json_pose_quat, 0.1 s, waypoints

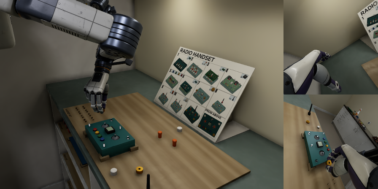R 366 -170 99, 1 1 -100, -80 -60 -1, 14, tips 15 32 124, 24 62 125, 6 59 125, -10 42 57, -22 41 52. L 664 167 268, 0 0 -100, -100 1 0, 96, tips 15 12 123, 21 -106 124, 4 -106 125, -13 -106 122, -28 -104 102. Base. Camera 21 -934 509, 53 75 -39, 82 -58 0
{"right": {"position": [0.366, -0.170, 0.099], "rotation": [0.006, -0.894, 0.448, -0.003], "gripper": 0.014, "thumb": [0.015, 0.032, 0.124], "index": [0.024, 0.062, 0.125], "middle": [0.006, 0.059, 0.125], "ring": [-0.010, 0.042, 0.057], "little": [-0.022, 0.041, 0.052]}, "left": {"position": [0.664, 0.167, 0.268], "rotation": [0.002, -0.704, 0.710, 0.000], "gripper": 0.096, "thumb": [0.015, 0.012, 0.123], "index": [0.021, -0.106, 0.124], "middle": [0.004, -0.106, 0.125], "ring": [-0.013, -0.106, 0.122], "little": [-0.028, -0.104, 0.102]}, "base": [0.000, 0.000, 0.000]}

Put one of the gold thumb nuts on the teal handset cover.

{"right": {"position": [0.308, -0.187, 0.093], "rotation": [0.003, -0.962, 0.272, 0.003], "gripper": 0.001, "thumb": [0.016, 0.043, 0.121], "index": [0.023, 0.057, 0.123], "middle": [0.006, 0.055, 0.123], "ring": [-0.010, 0.043, 0.056], "little": [-0.021, 0.040, 0.052]}, "left": {"rotation": [0.000, -0.707, 0.707, 0.000], "ring": [-0.013, -0.107, 0.122]}}
